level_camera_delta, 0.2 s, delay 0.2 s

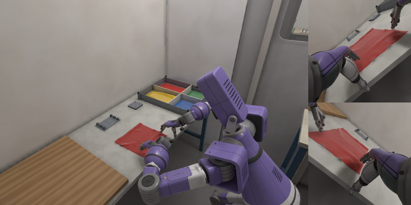R 83 919 1057, -13 99 7, -86 -15 48, 96, tips 15 -10 124, 21 103 125, 4 103 125, -13 104 122. L -49 920 875, -10 99 11, 68 15 -72, 96, tips 15 10 124, 21 -99 126, 4 -104 125, -13 -104 121. Base. Camera 1760, -1 52 85, 100 2 0

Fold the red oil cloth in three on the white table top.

R505530493500500500500t500499500i500500500m500501500r500500500 L499529493500500500499t500500500i500495499m500500500r500500500
